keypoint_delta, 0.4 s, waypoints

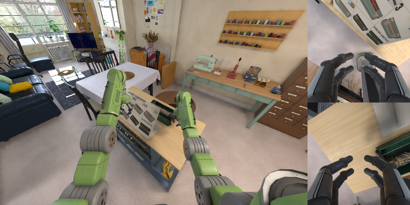R 192 658 519, 0 100 0, -43 0 90, 26, tips 18 -21 147, 18 21 147, -18 21 147, -18 -21 147. L -190 499 488, 0 100 0, 100 0 -1, 25, tips 18 21 147, 18 -21 147, -18 -21 147, -18 21 147. Base. Camera 1701, 0 65 76, 100 0 0

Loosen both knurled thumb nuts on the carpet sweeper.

R503501500501499496497499504t500500500i500500500m500500500r500500500 L504500500503499500494499500t500501501i500500501m500500501r500500501 B523531466
